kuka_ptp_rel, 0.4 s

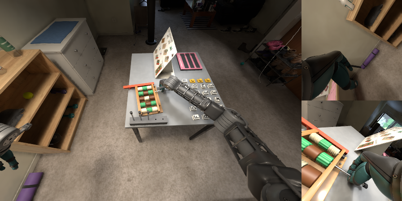R joints 47 37 -50 76 32 -61 42, 684 -294 37, 0 1 -100, 99 -16 0, 4, tips 15 37 124, 24 55 125, 7 56 125, -10 42 56. L joints 105 73 -116 103 58 -111 89, 427 545 185, -47 16 -87, -28 -96 -2, 21, tips 15 -21 124, 15 -72 125, 7 -44 74, -10 -41 66. Torso joints 374. Base. Head -20 57. Camera 225 -24 695, 51 -19 -84, -35 -94 0

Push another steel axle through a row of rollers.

R: PTP_REL {A1 0.97, A2 -0.53, A3 -1.63, A4 -0.22, A5 -0.12, A6 -0.08, A7 1.33}
R: GRIP(0.0)
L: PTP_REL {A1 -0.06, A2 0.00, A3 -0.03, A4 0.02, A5 0.00, A6 0.05, A7 0.07}
L: GRIP(21.1)
